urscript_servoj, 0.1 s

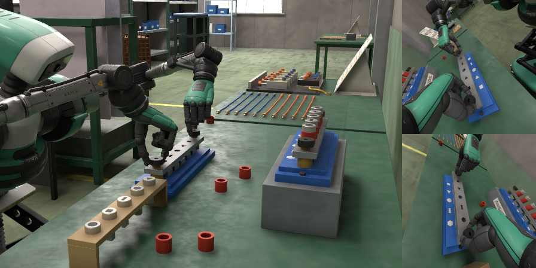R joints 137 48 -94 109 107 -63 8, 532 -54 75, -2 0 -100, 58 81 -1, 10, tips 20 31 124, 15 66 125, 7 45 63, -10 43 56, -22 42 51. L joints 131 60 -90 91 131 -85 -51, 540 207 79, -2 -1 -100, -4 100 0, 12, tips 14 -29 124, 15 -65 125, 6 -45 63, -10 -43 56, -22 -42 51. Torso joints 77. Base. Camera 913 -1015 410, -26 93 -26, 96 28 0
servoj([2.3979, 0.8436, -1.6327, 1.8982, 1.8718, -1.0963, 0.1468]) # right
rq_move(229) # right
set_thumb([0.020, 0.031, 0.124]) # right
set_index([0.015, 0.066, 0.125]) # right
set_middle([0.007, 0.045, 0.063]) # right
set_ring([-0.010, 0.043, 0.056]) # right
set_little([-0.022, 0.042, 0.051]) # right
servoj([2.2889, 1.0403, -1.5649, 1.5892, 2.2824, -1.4788, -0.8942]) # left
rq_move(224) # left
set_thumb([0.014, -0.029, 0.124]) # left
set_index([0.015, -0.065, 0.125]) # left
set_middle([0.006, -0.045, 0.063]) # left
set_ring([-0.010, -0.043, 0.056]) # left
set_little([-0.022, -0.042, 0.051]) # left
set_torso([0.077])
set_base([0.000, 0.000, 0.0000])

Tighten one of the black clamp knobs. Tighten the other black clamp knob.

servoj([2.3957, 0.8425, -1.6328, 1.8919, 1.8736, -1.0976, 0.1410]) # right
rq_move(255) # right
set_thumb([0.017, 0.041, 0.121]) # right
set_index([0.017, 0.053, 0.121]) # right
servoj([2.2874, 1.0295, -1.5657, 1.5711, 2.2783, -1.4766, -0.9003]) # left
rq_move(255) # left
set_thumb([0.012, -0.050, 0.117]) # left
set_index([0.019, -0.044, 0.117]) # left
set_ring([-0.011, -0.042, 0.056]) # left
set_little([-0.021, -0.042, 0.051]) # left
set_base([0.000, 0.000, 0.0005])
